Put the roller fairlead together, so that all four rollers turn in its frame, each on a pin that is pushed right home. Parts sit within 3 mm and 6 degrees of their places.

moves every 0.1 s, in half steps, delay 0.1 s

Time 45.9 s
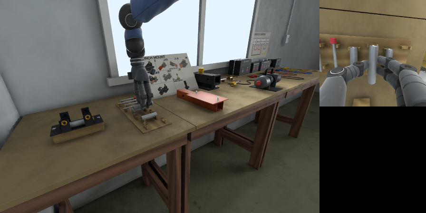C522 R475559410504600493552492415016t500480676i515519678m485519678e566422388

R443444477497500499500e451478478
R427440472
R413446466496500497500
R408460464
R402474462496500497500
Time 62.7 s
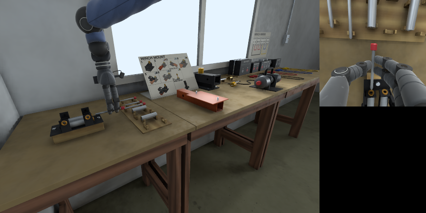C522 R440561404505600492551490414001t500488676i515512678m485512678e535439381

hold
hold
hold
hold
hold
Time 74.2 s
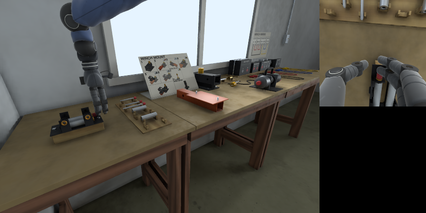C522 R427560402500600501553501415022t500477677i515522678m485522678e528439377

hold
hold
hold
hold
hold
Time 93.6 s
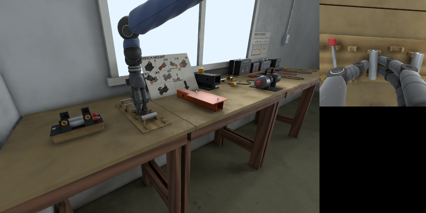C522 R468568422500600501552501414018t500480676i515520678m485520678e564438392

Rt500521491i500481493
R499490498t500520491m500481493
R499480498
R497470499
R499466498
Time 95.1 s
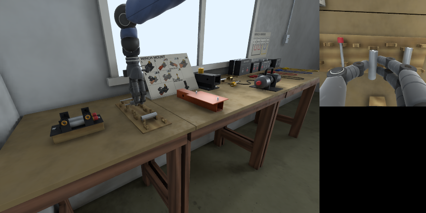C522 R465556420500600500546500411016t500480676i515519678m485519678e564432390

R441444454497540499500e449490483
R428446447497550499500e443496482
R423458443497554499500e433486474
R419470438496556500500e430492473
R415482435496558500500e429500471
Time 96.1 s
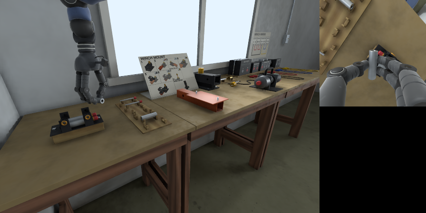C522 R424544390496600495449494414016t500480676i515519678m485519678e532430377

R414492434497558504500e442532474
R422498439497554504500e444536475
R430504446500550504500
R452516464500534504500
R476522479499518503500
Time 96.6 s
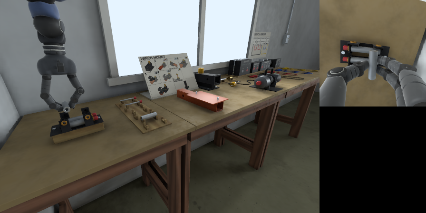C522 R405544376492600496417491444016t500480676i515519678m485519678e520436371

R494516492
R501504497501502502500
hold
hold
hold
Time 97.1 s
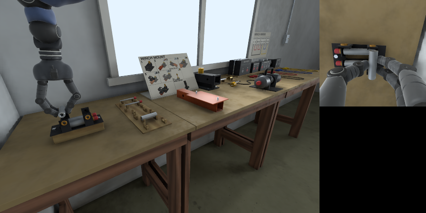C522 R404548375491600497415490449016t500480676i515519678m485519678e518440371

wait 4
R501500497499500498500
R502506499
R502512499
R502514499
R501516497
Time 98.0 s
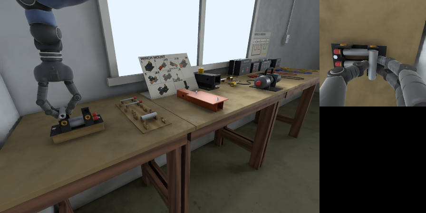C522 R404550375492600496415491449016t500480676i515519678m485519678e518442371

R501516497
R502516499
R502516499t500516493i500487495m500486495
Rt500505498i500495499m500495499
Rt500499500i500501500m500501500
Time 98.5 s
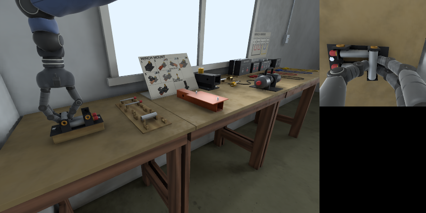C522 R404555375492600496415491449016t500480676i515519678m485519678e517444371

Rt500498500i500502500m500502500
Rt500497500i500503500m500503500
Rt500497500i500503500m500503500
hold
Rm500502500
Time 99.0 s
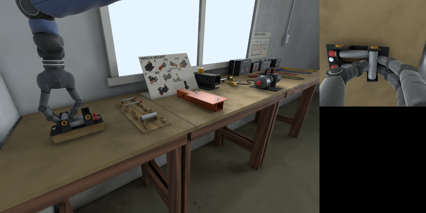C522 R404555375492600496415491449023t500477676i515522679m485522679e518445371

Rm500501499
Rt500499500
hold
hold
Ri500501499
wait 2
R499476498
R502454499500498500500
R515440503500492500500
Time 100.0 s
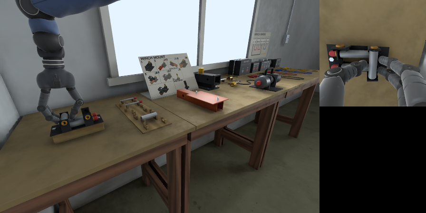C522 R404553375492600496415491449027t500475676i515524678m485524678e518444371

R535446507499482498500t500496500i500503500m500504500e524460508
R565466516501464497500e546458519
R591486523501448497500t500497500e565460530
R602498529503442496500
R602498529503442496500
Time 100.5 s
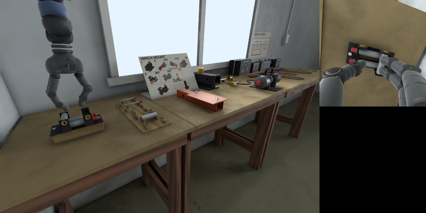C522 R416543378494600495430492429033t500471676i515527678m485527678e528432375

R601498527503442496500
R601496527503440496500
R601498527503440496500e567464517
R599498526503442496500e570462514
R600504528504442498500e570468514
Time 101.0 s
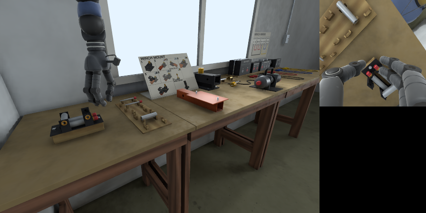C522 R444543387498600496478496403034t500471676i515527678m485528678e549422383

R600510528504442498500e572474513
R600518528502444499500e572480513
R599528526502446499500
R587536525503450501500
R571542520503456501500
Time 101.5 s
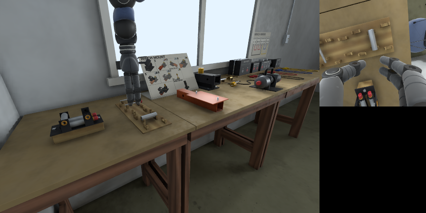C522 R473549396499600499535499406034t500471676i515527678m485528678e573415387

R548544511502470499500
R524540503502484499500
R509522500
hold
hold
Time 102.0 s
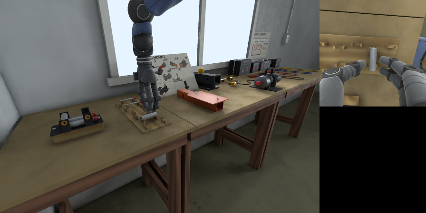C522 R482558398499600500552501415034t500471676i515527678m485528678e577418389

hold
hold
hold
R496498497
hold
R496498497
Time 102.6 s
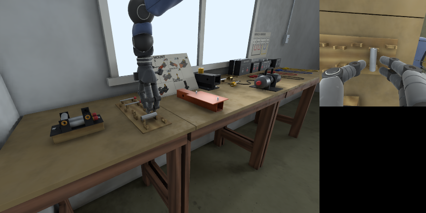C522 R482558398499600500552501415034t500471676i515527678m485528678e578418389

hold
hold
hold
R500512496e489508501
R502528495
R499536494
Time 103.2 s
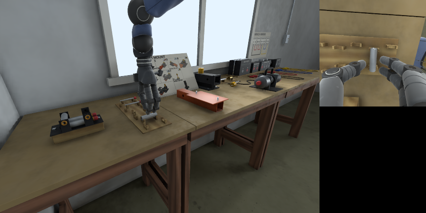C522 R482561398499600500552500415034t500471676i515527678m485528678e576419389

R500532496
R498524496
R498518496t500504500i500496500m500496500
R498510496t500505500m500495500
R499504498i500496500
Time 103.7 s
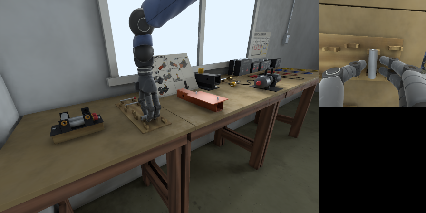C522 R482568398499600500552500415031t500473676i515526678m485526678e575423390

Rt500505500i500496500m500495500
Rt500505500i500496500m500495500
Rt500505500i500496500m500495500
Rt500502500i500496500m500495500
Ri500499500m500499500
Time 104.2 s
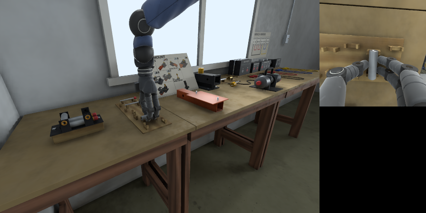C522 R482568398499600500552501415019t500479677i515521678m485520678e575424390

Rt500509496i500494498m500493497
Rt500517493i500488496m500487495
Rt500523490i500484494m500483493
Rt500521491i500484494
R498494496t500521491m500483494
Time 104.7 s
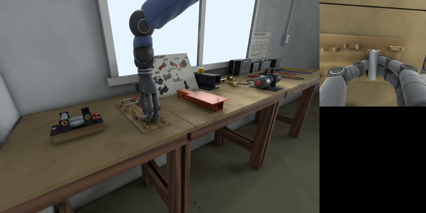C522 R482568398499600500552501415016t500481676i515519678m485519678e575424390

R499488498m500483493
R499480498
R499472498
R499466498
R499464498
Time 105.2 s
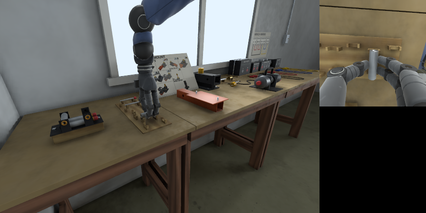C522 R482564398499600500552501415016t500481676i515519678m485519678e576421390

R499468498
R499480498
R499492498499500498500
hold
hold
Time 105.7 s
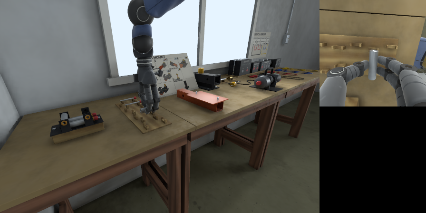C522 R482560398500600500552500415016t500481676i515519678m485519678e577419389

R483484493500512500500
R463472490499528498500e470500495
R435464484499546498500e449506492
R413462479497560499500e437516492
R402464476496570500500e431528493
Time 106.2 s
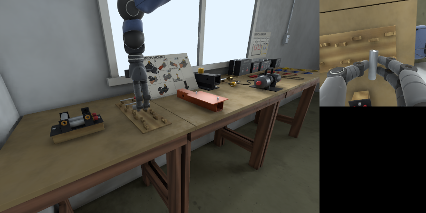C522 R473554396500600499529499404016t500481676i515519678m485519678e571419388

R395470475496576500500e428534492
R392478472496580500500e424544492
R390482473496580502500i500483493e422544488
R390482473496580502500e425542485
R392482474497578504500
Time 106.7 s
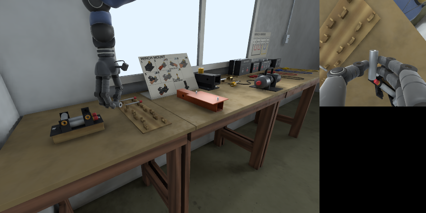C522 R444548390498600495459494409016t500481676i515519678m485519678e552427385

R398482476498574505500
R410484478498566505500
R437500483499546503500
R464516491501526502500
R485516497
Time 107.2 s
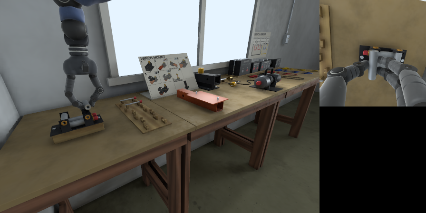C522 R422547385493600495417491445016t500481676i515519678m485519678e535437380

hold
R501496497501500502500
hold
hold
R497502499498500501500
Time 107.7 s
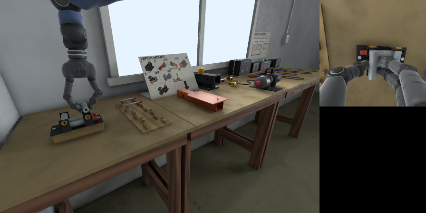C522 R421548384491600496415491448016t500481676i515519678m485519678e534439380

R496506502497500499500
R498514501
R498522496
R500526496e490516498
R499522498t500516494i500487496m500487496
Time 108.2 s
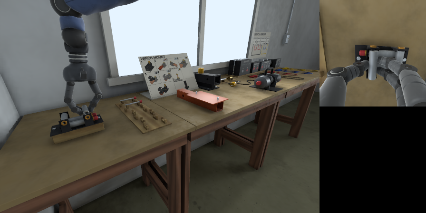C522 R420553385492600495415490448016t500481676i515519678m485519678e533442380

R500510500t500505498i500496499m500495499
Rt500499500i500501500m500501500
Rt500498500i500502500m500502500
Rt500497500i500503500m500503500
hold
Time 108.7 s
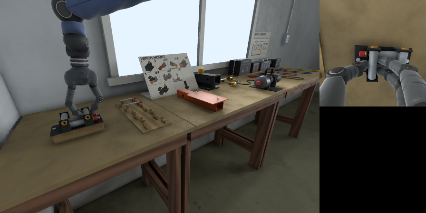C522 R420555385492600495415490448021t500478676i515522678m485521678e533443380

hold
Rt500499500m500501500
Rt500498500i500501500m500501500
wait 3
R498472496
R498446496
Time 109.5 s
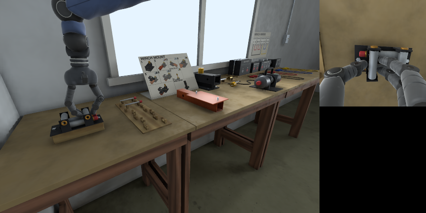C522 R420555385492600495415490448026t500475676i515524678m485523678e533443380

R503428501500496500500e496450488
R510432511501488497500t500504500i500496500m500496500e496428479
R527452540501466497500t500503499i500497499m500497499e500434482
R544480569503444496500t500509497i500492497m500491497
R555498591503432496500t500502499i500498499m500497499
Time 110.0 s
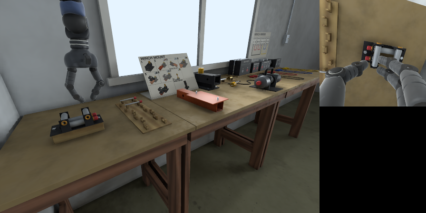C522 R424540391494600494426492434021t500478676i515521678m485521678e534428377

R557500594504428498500t500508498i500494498m500493498
R558500592504426498500t500498502i500501502m500502502
R558498592506426499500t500502500i500498500m500498500
R555498591506428499500t500496502i500503502m500504502e495478489
R555504591506428499500e494488492
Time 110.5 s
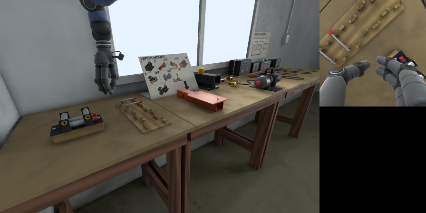C522 R440541417499600495483495402013t500482675i515517677m485517677e538421377

R553516590507430501500e504514507
R553534585507434501500e515550526
R549554574507442501500e520574535
R543564559504452500500e522582534
R529560535503468501500e510568524
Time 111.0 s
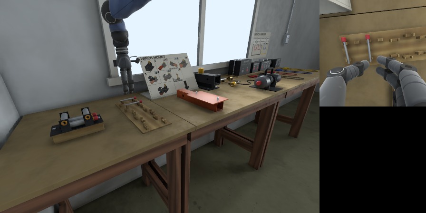C522 R453550440500600499541499409017t500480676i515519678m485519678e541426380

R515544517503484501500e504554516
R504524503
R499506498502498499500
R498498496
hold
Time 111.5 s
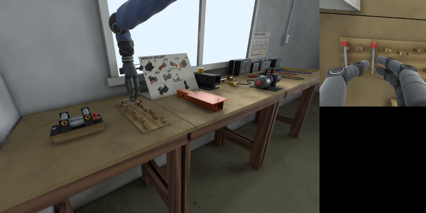C522 R456558444500600500552500415017t500480676i515519678m485519678e544436384

hold
hold
R498510496
R500524496
R500534496
R499532498
